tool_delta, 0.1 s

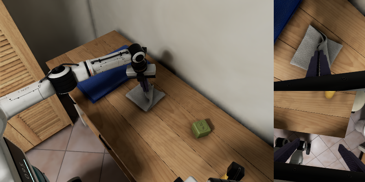R 126 580 47, 0 100 0, 64 0 -77, 128. L 29 756 623, 17 98 8, 98 -16 -12, 4. Camera 813, -2 78 63, 100 2 0

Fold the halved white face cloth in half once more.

R500500500 L502507495496502500496
